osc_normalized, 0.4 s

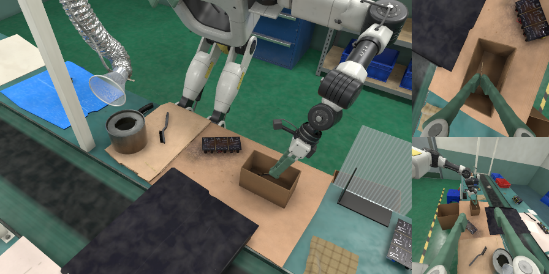R 394 78 1250, 26 88 -40, 94 -13 32, 70. L 505 566 855, 30 -30 -91, -95 -19 -25, 0. Camera 1142 718 1658, -58 -38 -72, -55 84 0

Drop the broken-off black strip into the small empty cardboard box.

[0.000, 0.000, 0.000, 0.000, 0.000, 0.000, -0.14, 0.000, 0.000, 0.000, 0.000, 0.000, 0.000, 0.68]
